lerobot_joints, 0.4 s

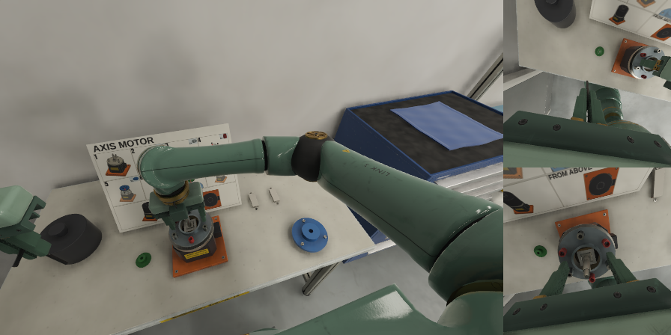R joints 76 2 -87 82 107 -109 116, 420 56 155, 0 -1 -100, -2 -100 1, 70. L joints 123 65 -112 131 133 -103 95, 345 268 311, 1 0 -100, 0 -100 0, 4. Torso joints 410. Base. Camera 120 -25 628, 66 -21 -72, -31 -95 0
{"right_j1.pos": 76.0, "right_j2.pos": 1.7, "right_j3.pos": -87.4, "right_j4.pos": 82.3, "right_j5.pos": 106.9, "right_j6.pos": -109.3, "right_j7.pos": 116.5, "right_grip.pos": 63, "left_j1.pos": 122.8, "left_j2.pos": 64.6, "left_j3.pos": -112.2, "left_j4.pos": 130.9, "left_j5.pos": 133.4, "left_j6.pos": -102.7, "left_j7.pos": 95.4, "left_grip.pos": 4, "t1.pos": 410.2, "forward.pos": 0.0, "left.pos": 0.0, "turn_left.pos": 0.0}

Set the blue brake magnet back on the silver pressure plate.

{"right_j1.pos": 84.7, "right_j2.pos": 9.0, "right_j3.pos": -86.7, "right_j4.pos": 93.6, "right_j5.pos": 118.1, "right_j6.pos": -113.6, "right_j7.pos": 122.6, "right_grip.pos": 63, "left_j1.pos": 122.8, "left_j2.pos": 64.4, "left_j3.pos": -112.2, "left_j4.pos": 130.9, "left_j5.pos": 133.5, "left_j6.pos": -102.7, "left_j7.pos": 95.6, "left_grip.pos": 0, "t1.pos": 410.3, "forward.pos": 0.0, "left.pos": 0.0, "turn_left.pos": 0.0}
